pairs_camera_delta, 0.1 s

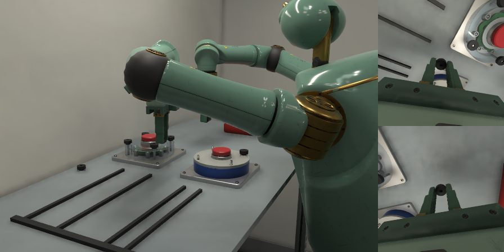R 56 -28 1300, 0 97 24, 49 -20 85, 22. L -72 30 1043, -1 97 24, 26 -23 94, 23. Base. Camera 1195, 0 -97 -24

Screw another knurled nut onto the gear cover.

R: position x=+12 y=+0 z=-10 rotation rx=+0.0 ry=-1.6 rz=-0.7 grip=-22 | L: position x=+41 y=+3 z=-10 rotation rx=-0.1 ry=-3.0 rz=-1.3 grip=-23 | base forward=+0 left=+0 turn_left=+0.0
